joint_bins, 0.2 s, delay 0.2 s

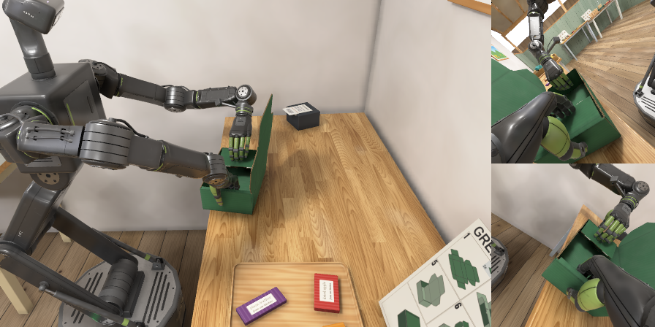R joints 103 28 -135 85 -26 31 107, 500 -87 843, 0 0 -100, 10 99 0, 3, tips 15 42 122, 20 61 125, 4 60 125, -12 59 121, -29 58 109. L joints 57 26 -40 59 95 -92 -79, 541 141 878, -3 -19 -98, 17 97 -20, 62, tips 15 -8 124, 21 -85 125, 4 -85 126, -12 -86 122, -28 -89 109. Torso joints 402. Base. Camera 631 -943 1543, -5 84 -55, 100 3 -5

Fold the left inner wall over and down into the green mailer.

128 128 128 128 128 128 128 0 128 128 128 128 128 128 128 128 128 128 128 128 129 128 128 127 127 126 126 125 130 126 165 128 128 128 128 128 128 128 127 127 128 128 128 128 128 128 128 128 128 128
